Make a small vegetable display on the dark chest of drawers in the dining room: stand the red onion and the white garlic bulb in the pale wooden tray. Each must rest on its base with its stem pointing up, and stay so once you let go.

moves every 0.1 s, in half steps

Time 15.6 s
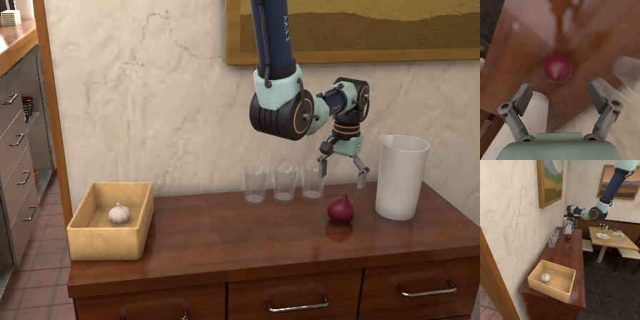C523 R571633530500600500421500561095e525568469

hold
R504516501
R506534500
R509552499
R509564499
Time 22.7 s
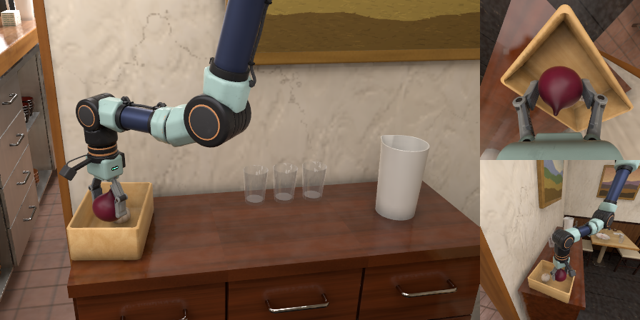C523 R430640499501600500421501561071e495568462

R501562498
R500540500
R500528500
R500518500
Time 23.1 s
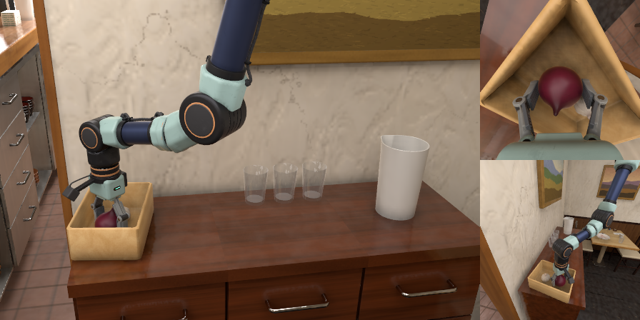C523 R430650499501600500421501561071e493568463

R500512500
R500508500
R500506500500500500515
hold
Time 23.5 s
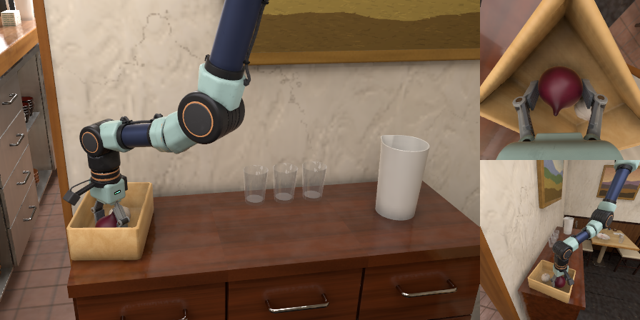C523 R430652499500600500421500561073e492567464

hold
hold
hold
hold
R500488500
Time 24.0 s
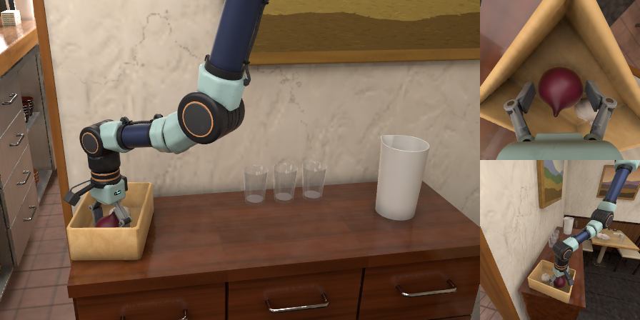C523 R430652499500600500421500561087e492568464

R500474500
R500454500
R500436500500500500503
R498416499
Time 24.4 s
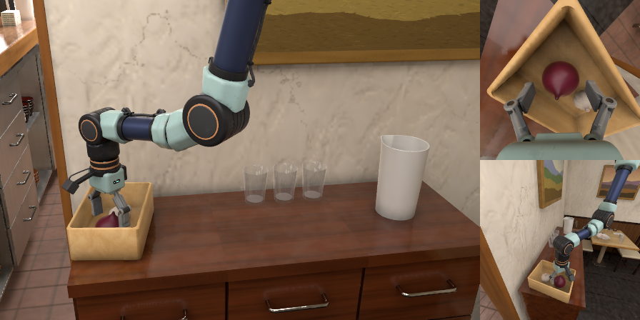C523 R430645499500600500421500561087e495568462

R495406496500500500506
R485404484
R476410472499500497503
R474432467
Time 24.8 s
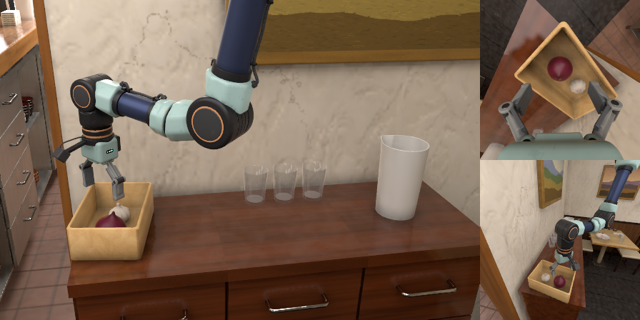C523 R428624496500600501421499561096e496569461

R478454473
R487478484
R496492494
hold
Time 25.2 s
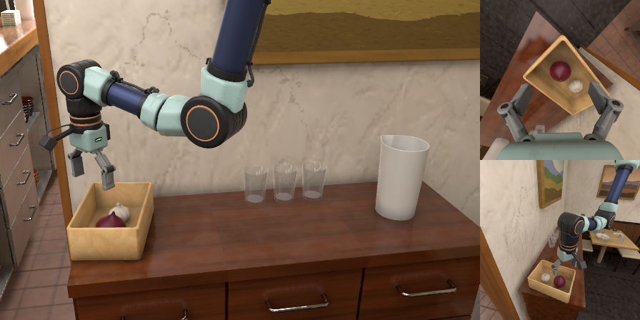C523 R425618492500600500421500561096e494568461

hold
hold
hold
hold
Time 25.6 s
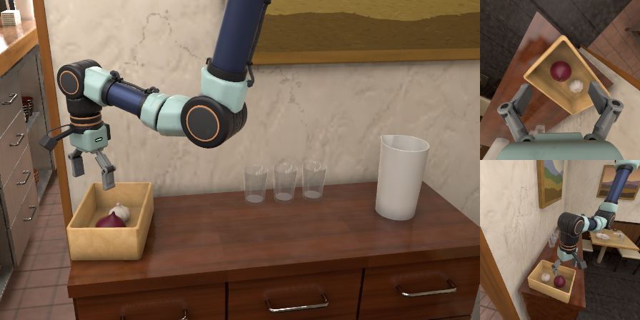C523 R425618492500600500421500561096e494568461

hold
hold
hold
hold
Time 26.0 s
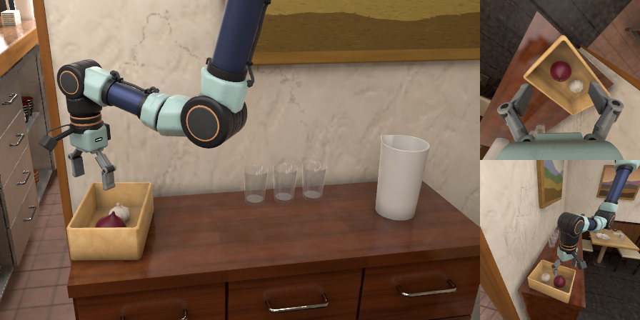C523 R425618492500600500421500561096e494568461

done
